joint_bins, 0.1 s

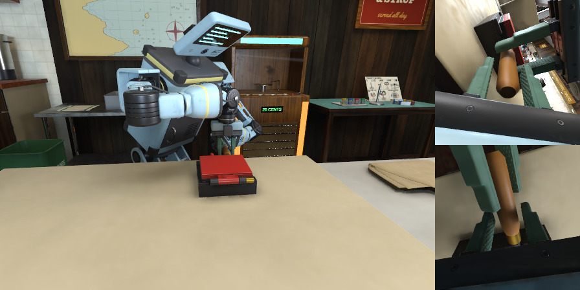R joints 118 42 -89 123 89 -91 -52, 420 -157 50, 0 0 -100, 74 67 0, 38. L joints 68 18 -87 122 -40 -50 -49, 397 -131 47, 67 -74 0, -40 -37 84, 38. Torso joints 371. Base. Camera 901 -883 373, -55 77 -32, 81 59 0

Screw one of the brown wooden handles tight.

128 128 128 128 128 128 128 87 128 128 128 128 128 128 128 89 128 128 128 128
